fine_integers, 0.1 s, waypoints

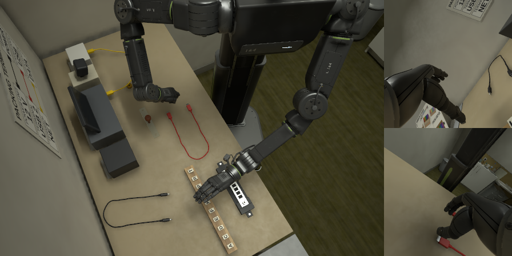R 47 -347 79, -14 -4 -99, -31 95 0, 37, tips 13 14 105, 20 64 106, 5 64 105, -8 34 55, -18 32 50. L 501 -241 138, 55 -56 -62, -15 67 -73, 81, tips 13 10 103, 18 -89 104, 3 -90 105, -11 -90 102, -24 -88 86. Base. Camera 715 -319 1198, -42 5 -91, 10 99 1
4692,-34705,7868,4643,-29639,307,3739,1285,1414,10470,1953,6386,10557,490,6439,10501,-808,3365,5535,-1765,3239,5003,50094,-24086,13787,-4956,24193,-9963,8060,1264,1040,10328,1774,-8905,10425,334,-8955,10525,-1055,-9009,10211,-2367,-8788,8574,0,0,0

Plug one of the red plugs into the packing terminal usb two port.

4520,-34749,7861,4550,-29700,305,3668,1364,1365,10459,1951,6389,10555,488,6443,10497,-837,3355,5516,-1749,3240,5014,49896,-24131,13888,-5138,24154,-9892,8060,1262,1029,10332,1775,-8898,10428,335,-8947,10526,-1057,-9014,10208,-2368,-8783,8577,3157,82,580
